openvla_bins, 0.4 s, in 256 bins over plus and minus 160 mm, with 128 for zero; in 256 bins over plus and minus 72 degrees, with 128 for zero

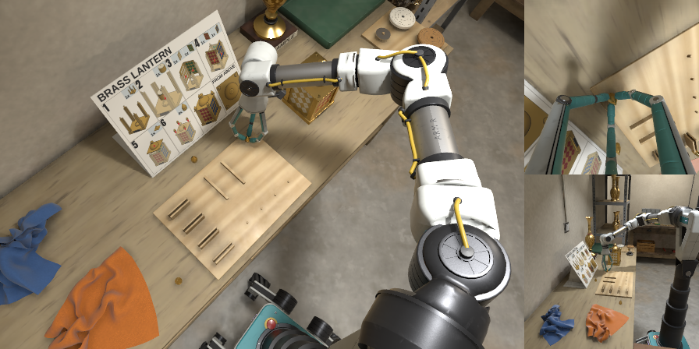R -44 -118 1118, -13 55 83, -21 80 -56, 14, tips 0 -12 198, 13 6 198, -12 6 198. Base. Camera 1808, 9 -37 -93

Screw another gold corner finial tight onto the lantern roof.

128 127 126 128 128 128 20 128 126 128 134 130 130 122 129 130 128 128 128
